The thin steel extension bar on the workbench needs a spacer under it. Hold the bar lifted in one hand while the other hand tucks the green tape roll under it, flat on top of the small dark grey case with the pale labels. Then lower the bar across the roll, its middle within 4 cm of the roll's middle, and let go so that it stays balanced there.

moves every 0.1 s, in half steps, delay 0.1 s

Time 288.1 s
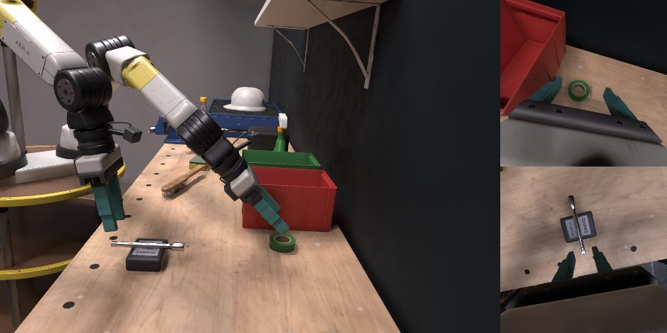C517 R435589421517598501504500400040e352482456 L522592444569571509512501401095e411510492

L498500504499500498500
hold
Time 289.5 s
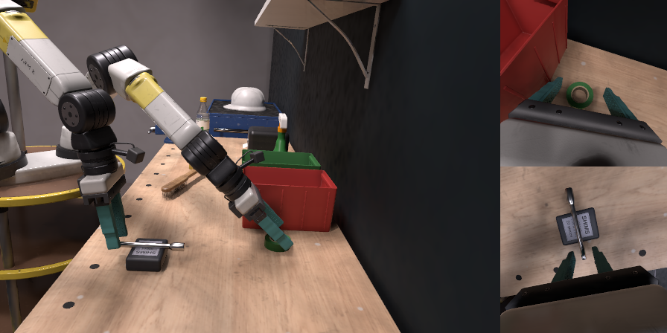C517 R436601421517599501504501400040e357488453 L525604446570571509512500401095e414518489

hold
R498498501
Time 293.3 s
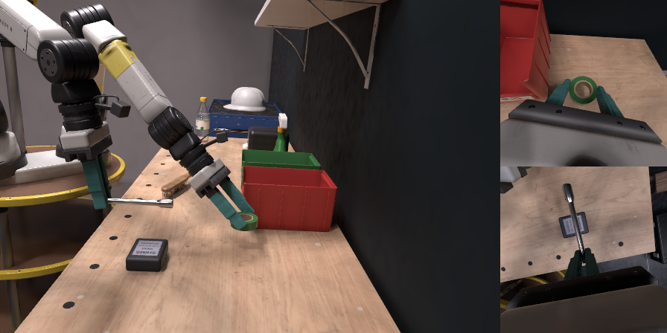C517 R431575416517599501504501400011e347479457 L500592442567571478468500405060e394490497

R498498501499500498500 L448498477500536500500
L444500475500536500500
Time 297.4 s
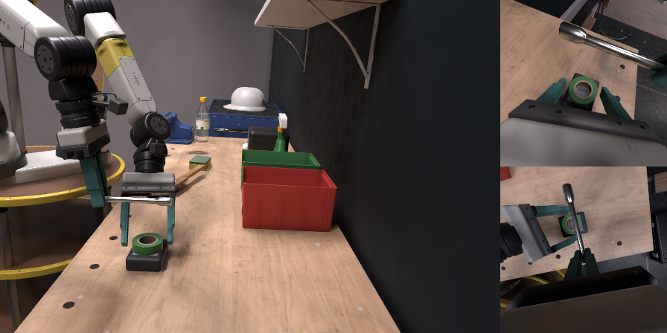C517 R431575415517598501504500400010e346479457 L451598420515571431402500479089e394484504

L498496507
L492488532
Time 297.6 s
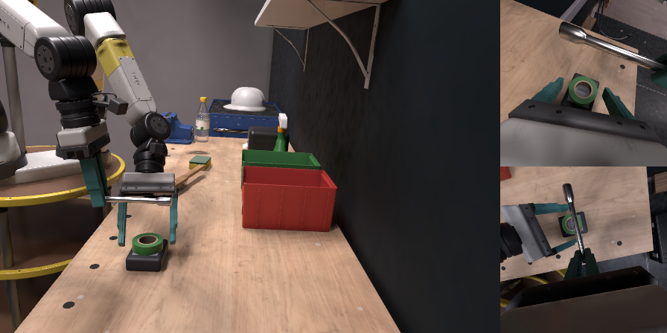C517 R431575415517598501504500400010e346479457 L451598420515571431402500479090e394484504

R501502504 L486476560e491472530
R507520512 L490464580
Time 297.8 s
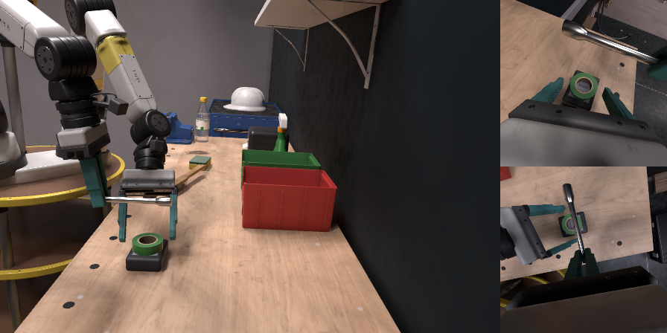C517 R431575415517598501504500400010e347479457 L450596425515571431402500479090e393482505

R513542520 L497458592
R517560525 L505454599
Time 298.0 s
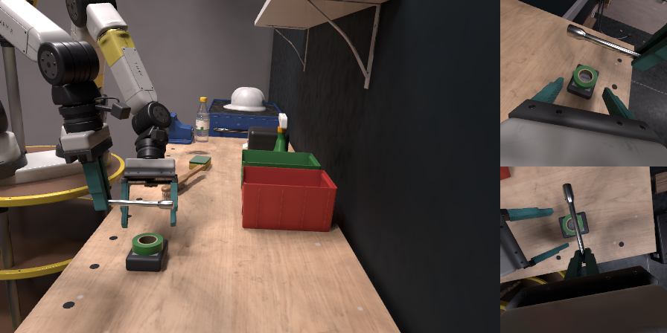C517 R433580417517599501504500400010e349480457 L449591437515571431402500479090e392475515

R517566525 L506452597
R512562518 L506456585
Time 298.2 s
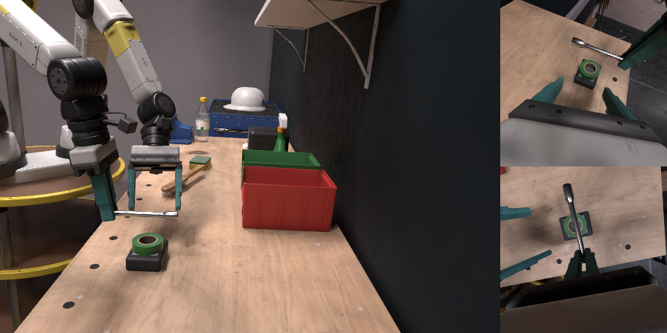C517 R435588420517599501504500400010e352482456 L450586447515571431402500479090e392470525

R506550508 L507464569
R501538502 L503478539
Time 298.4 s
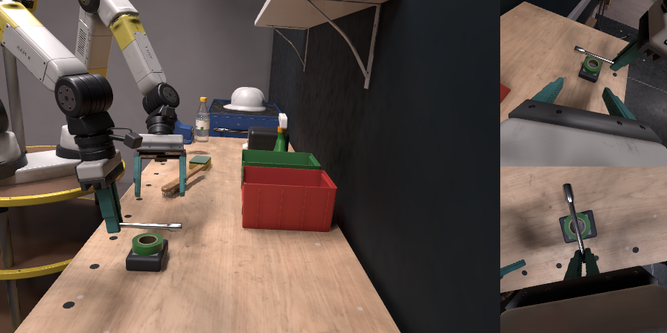C517 R436594421517599501504500400010e354484455 L451581455515571431402500479090e391466532

R500526500 L500492513
R500512500
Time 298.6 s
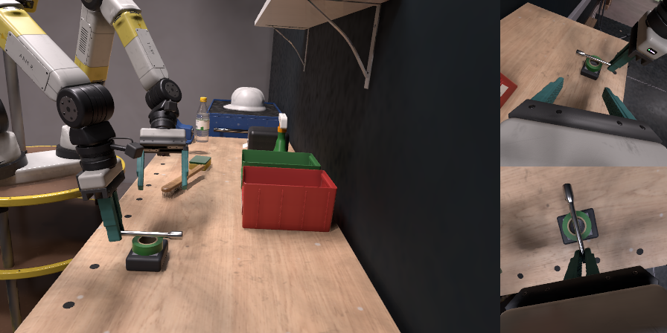C517 R436597421517599501504500400010e355486454 L451581456515571431402500479090e391466534

hold
hold
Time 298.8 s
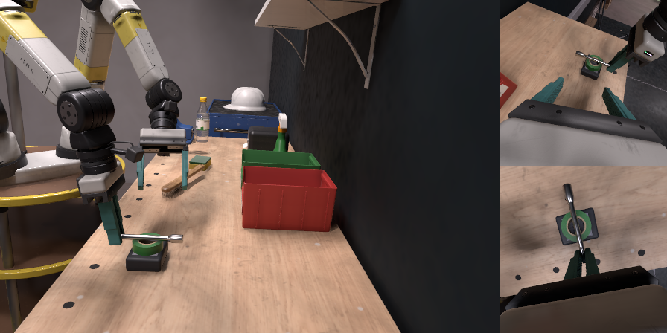C517 R436598421517598501504500400010e355486454 L451581456515571431402500479090e391466534

R498498501500500500530
L498498501
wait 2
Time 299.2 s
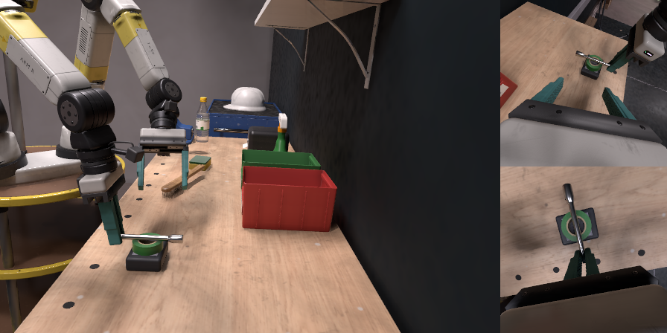C517 R436598421517599501504500400019e355486454 L451581456515571431402500479090e391466534

hold
hold
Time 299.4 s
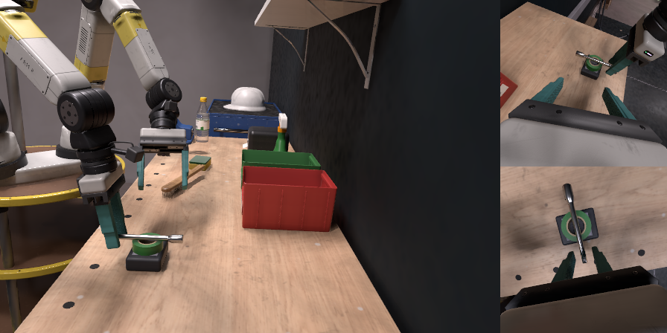C517 R436598421517599501504500400040e355486454 L451581456515571431402500479090e391466534

R497494502
R496476501
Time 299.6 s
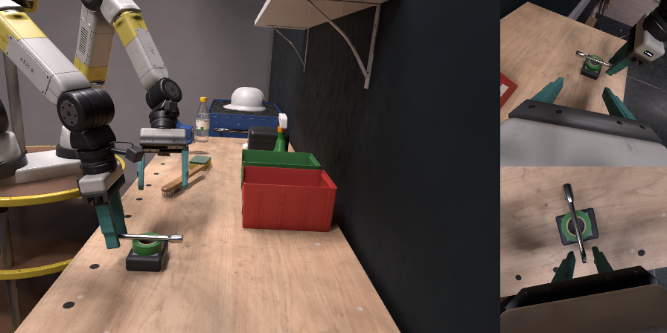C517 R436598421517599501504500400040e355486454 L451581456515571431402500479090e391466534

R492454499
R482434499
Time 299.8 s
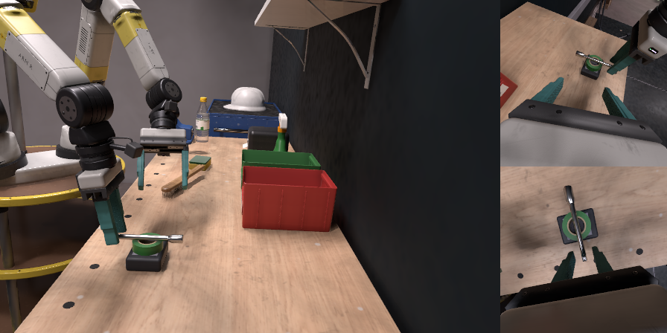C517 R435594421517598501504500400040e354485454 L451581456515571431402500479090e391466534

R473424501
R466420502
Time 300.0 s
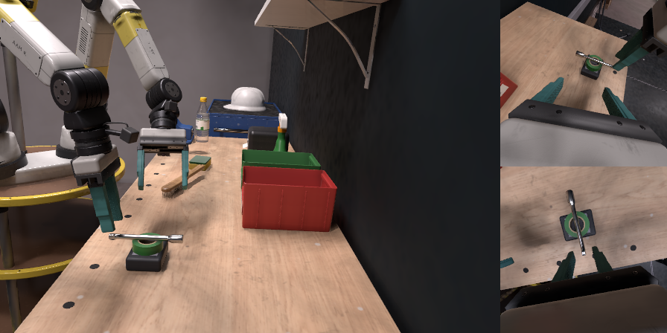C517 R432584420518598501504500400040e349480457 L451581456515571431402500479090e391466534

R464422500
R469432499
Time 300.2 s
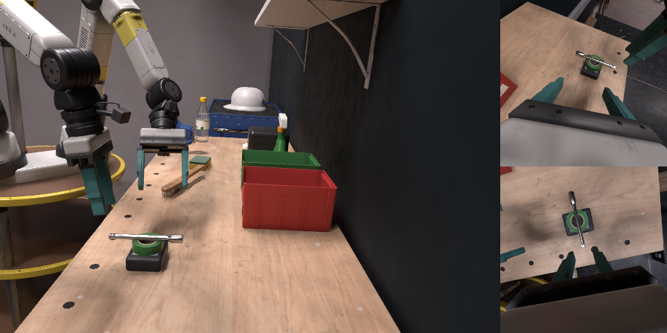C517 R429578420518598501504500400040e346478458 L451581456515571431402500479090e391466534

R476446499
R484470500
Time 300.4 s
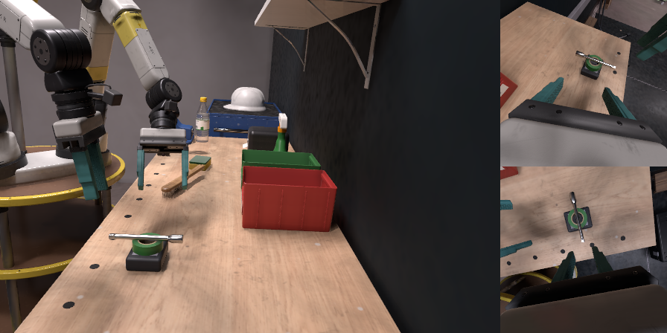C517 R426570420518598501504500400040e341474461 L451581456515571431402500479090e391466534

hold
hold
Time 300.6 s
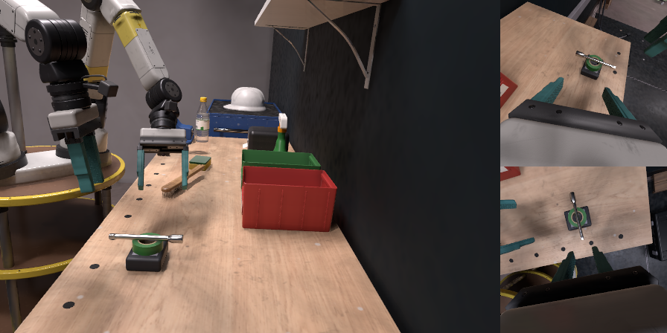C517 R425568420517598501504500400040e340473462 L451581456515571431402500479090e391466534

hold
R498498501
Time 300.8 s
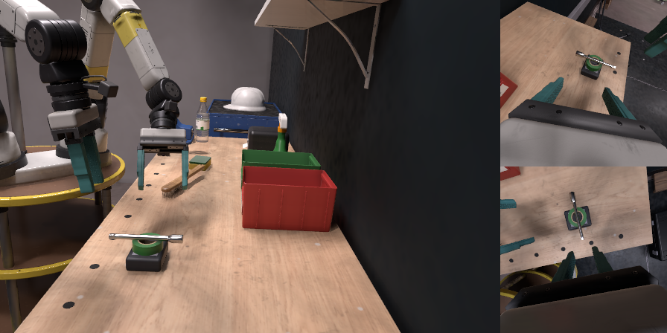C517 R425569420517598501504500400040e340473462 L451581456515571431402500479090e391466534

hold
hold
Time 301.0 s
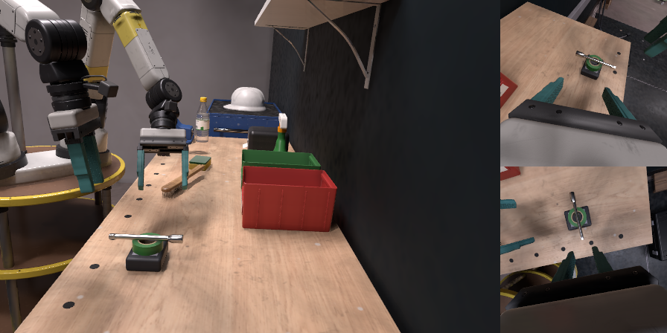C517 R425568420517598501504500400040e340473462 L451581456515571431402500479090e391466534

hold
hold
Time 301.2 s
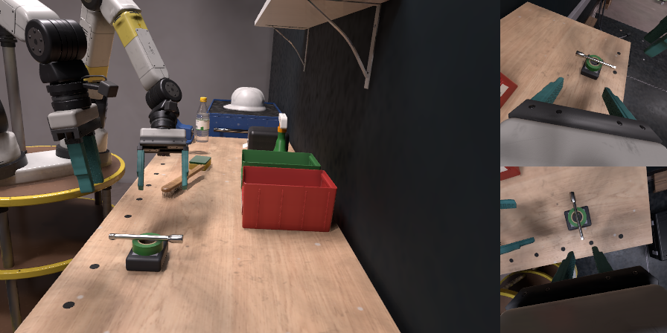C517 R425568420517598501504500400040e340473462 L451581456515571431402500479090e391466534

hold
hold
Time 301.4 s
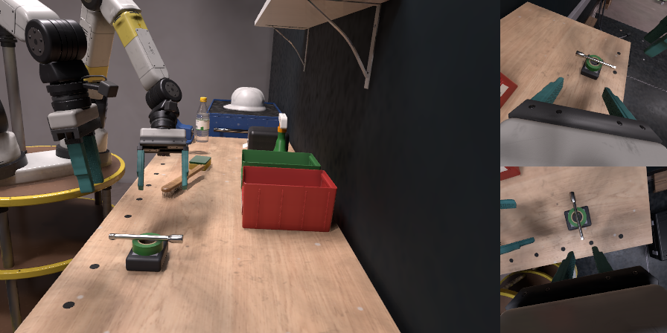C517 R425568420517598501504500400040e340473462 L451581456515571431402500479090e391466534

done
